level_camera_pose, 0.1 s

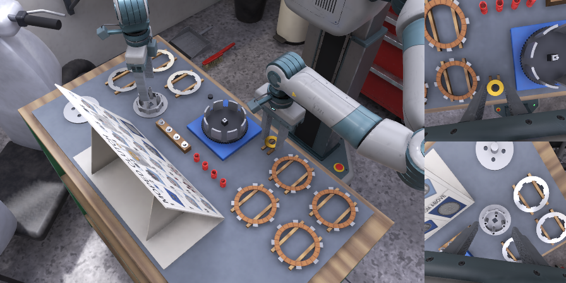R -196 811 801, 0 100 0, 6 0 100, 84. L 162 860 636, 0 100 0, -67 0 75, 41. Camera 909, 0 81 59, 100 1 0
R451703450500600500506500600084 L540715409500600500433500575041

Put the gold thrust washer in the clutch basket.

L537702411500600500433500575038
